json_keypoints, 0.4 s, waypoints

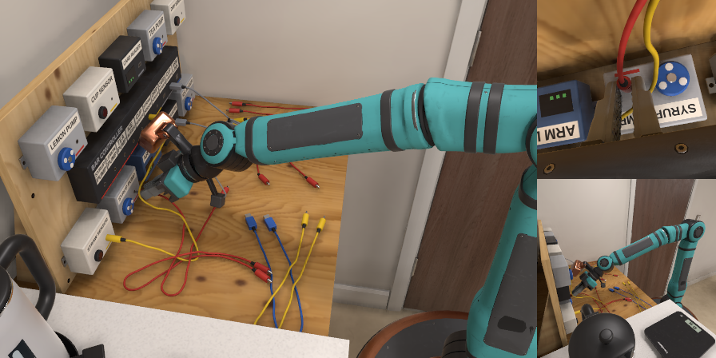R 664 -377 56, 74 -29 -60, 37 93 0, 12. Camera 555 428 738, -13 -75 -65, -98 18 -1
{"arm": {"points": [574.3, -342.3, 128.1, 657.9, -391.9, 55.9, 669.5, -362.4, 56.0]}}

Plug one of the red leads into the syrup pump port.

{"arm": {"points": [576.4, -343.4, 127.6, 661.9, -387.8, 55.4, 669.4, -368.8, 55.4]}}
